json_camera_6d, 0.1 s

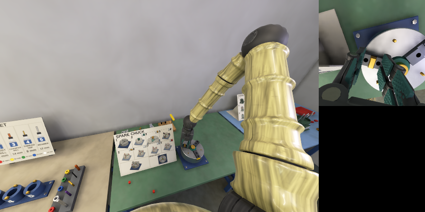R 199 295 826, 0 83 56, 97 15 -21, 37. Base. Camera 833, 0 -82 -57
{"arm": {"position": [0.199, 0.295, 0.826], "rotation": [0.260, -0.537, 0.803, 0.966, 0.146, -0.215], "gripper": 0.037}, "base": [0.000, 0.000, 0.000]}

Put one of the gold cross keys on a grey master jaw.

{"arm": {"position": [0.199, 0.294, 0.826], "rotation": [0.260, -0.538, 0.802, 0.966, 0.146, -0.215], "gripper": 0.040}, "base": [0.000, 0.000, 0.000]}
